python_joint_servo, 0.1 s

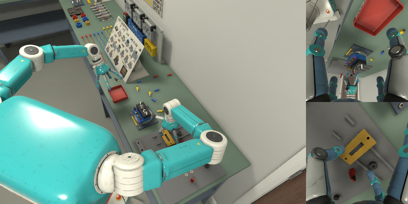R joints 58 57 -76 97 75 -72 94, 447 -285 76, 0 0 -100, 76 -65 0, 62, tips 0 -38 123, 96 0 108, 0 37 123, -96 0 109. L joints 80 36 -87 57 -58 65 60, 567 137 168, -8 -44 -90, 81 49 -32, 126, tips 0 73 123, 73 0 123, 0 -73 123, -73 0 123. Torso joints 587. Base. Camera -145 -409 1057, 59 22 -77, 39 -92 3
right.servo_j([1.019, 0.988, -1.327, 1.695, 1.310, -1.260, 1.639])
right.gripper.move(0.062)
right.move_thumb(0.000, -0.038, 0.123)
right.move_index(0.096, 0.000, 0.108)
right.move_middle(0.000, 0.037, 0.123)
right.move_ring(-0.096, 0.000, 0.109)
left.servo_j([1.389, 0.636, -1.514, 0.992, -1.007, 1.137, 1.049])
left.gripper.move(0.126)
left.move_thumb(0.000, 0.073, 0.123)
left.move_index(0.073, 0.000, 0.123)
left.move_middle(0.000, -0.073, 0.123)
left.move_ring(-0.073, 0.000, 0.123)
torso.move(0.587)
base.move(0.000, 0.000, 0.000)

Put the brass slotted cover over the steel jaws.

right.servo_j([0.980, 0.967, -1.335, 1.661, 1.286, -1.218, 1.622])
right.move_index(0.096, 0.000, 0.109)
right.move_ring(-0.095, 0.000, 0.109)
